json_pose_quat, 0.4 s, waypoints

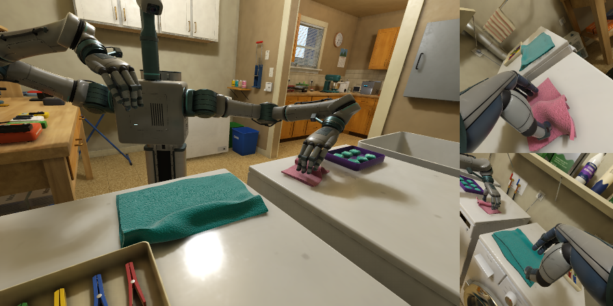R 389 41 203, 8 28 -96, 61 75 27, 36, tips 15 22 122, 21 73 123, 4 73 123, -13 74 120, -28 75 108. L 357 546 28, 9 -11 -99, -59 80 -14, 66, tips 15 -7 122, 21 -88 123, 4 -88 123, -13 -89 119, -27 -89 104. Camera 936 249 284, -93 8 -35, 6 100 5
{"right": {"position": [0.389, 0.041, 0.203], "rotation": [0.010, -0.324, -0.935, -0.146], "gripper": 0.036, "thumb": [0.015, 0.022, 0.122], "index": [0.021, 0.073, 0.123], "middle": [0.004, 0.073, 0.123], "ring": [-0.013, 0.074, 0.120], "little": [-0.028, 0.075, 0.108]}, "left": {"position": [0.357, 0.546, 0.028], "rotation": [0.025, -0.312, 0.948, -0.066], "gripper": 0.066, "thumb": [0.015, -0.007, 0.122], "index": [0.021, -0.088, 0.123], "middle": [0.004, -0.088, 0.123], "ring": [-0.013, -0.089, 0.119], "little": [-0.027, -0.089, 0.104]}}

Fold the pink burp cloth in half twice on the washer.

{"right": {"thumb": [0.015, 0.021, 0.122], "index": [0.021, 0.074, 0.123], "middle": [0.004, 0.073, 0.122]}, "left": {"position": [0.347, 0.560, 0.025], "rotation": [0.025, -0.312, 0.948, -0.067], "middle": [0.004, -0.088, 0.122]}}
